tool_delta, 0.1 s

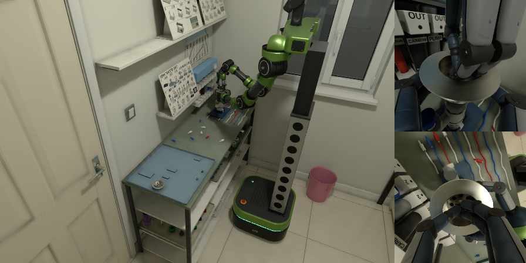R 206 952 2101, 0 100 -1, 65 -1 -76, 0, tips 0 -8 145, 12 10 146, -12 9 147. L 209 982 2098, -22 26 94, 97 0 23, 67, tips 0 41 145, 12 -44 147, -12 -41 147. Base. Camera 1980, 0 56 83, 100 0 0

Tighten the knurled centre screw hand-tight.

R501500505500501502501t500508496i500495498m500493497 L500499501500500500485t500484498i500515499m500511499
